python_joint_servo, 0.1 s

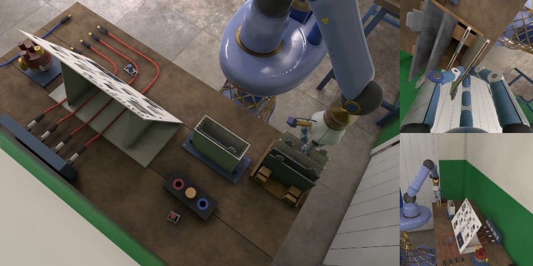R joints -7 31 54 117 -34 49 -100, 310 310 925, 0 0 -100, -100 0 0, 9, tips 0 -13 147, 11 6 147, -11 6 147. Torso joints 530. Base. Camera 758 193 1629, -37 -19 -91, -58 81 7
arm.servo_j([-0.125, 0.545, 0.941, 2.041, -0.590, 0.852, -1.740])
arm.gripper.move(0.009)
arm.move_thumb(0.000, -0.013, 0.147)
arm.move_index(0.011, 0.006, 0.147)
arm.move_middle(-0.011, 0.006, 0.147)
torso.move(0.530)
base.move(0.000, 0.000, 0.000)

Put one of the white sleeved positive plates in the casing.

arm.servo_j([-0.126, 0.546, 0.940, 2.040, -0.591, 0.852, -1.739])
arm.gripper.move(0.003)
arm.move_index(0.006, 0.003, 0.146)
arm.move_middle(-0.008, 0.005, 0.147)
